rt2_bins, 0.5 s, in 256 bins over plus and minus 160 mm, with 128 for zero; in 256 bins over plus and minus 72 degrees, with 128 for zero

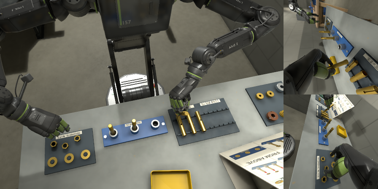R 416 -376 123, 0 0 -100, 50 87 0, 34, tips 15 13 124, 15 80 126, 6 43 74, -10 40 66, -21 39 60. L 463 93 129, 69 6 -72, -6 100 2, 3, tips 16 -35 124, 16 -60 126, 7 -45 63, -10 -43 55, -22 -41 51. Base. Camera 693 -129 786, -46 12 -88, 23 97 1

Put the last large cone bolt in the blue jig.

0 128 128 128 128 128 128 166 128 128 128 128 128 128 128 128 128 128 128 128 128 128 128 121 66 134 129 93 129 255 128 128 128 128 128 128 128 128 128 128 128 128 128 128 128 128 128 128
